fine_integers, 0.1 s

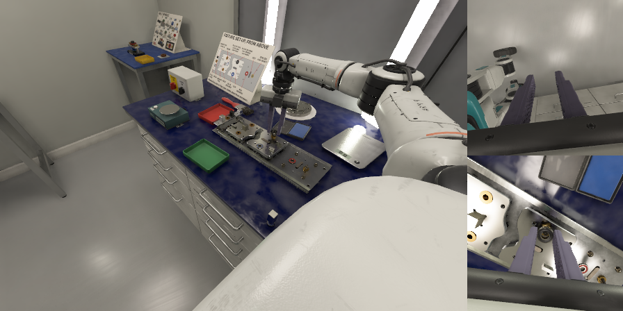R 476 -599 68, 0 0 -100, -92 -39 0, 27. L 351 238 204, 0 0 -100, 100 -3 0, 35. Base. Head -43 43. Camera 131 -57 512, 53 -50 -68, -68 -73 0
47640,-59937,6751,-26162,17310,4,2702,35069,23795,20405,22463,21902,12,3510,0,0,0,-7514,7505

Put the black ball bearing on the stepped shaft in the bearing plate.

47580,-59900,6492,-26160,17313,-1,2193,35066,23797,20406,22462,21902,13,3510,-4,0,0,-7530,7498
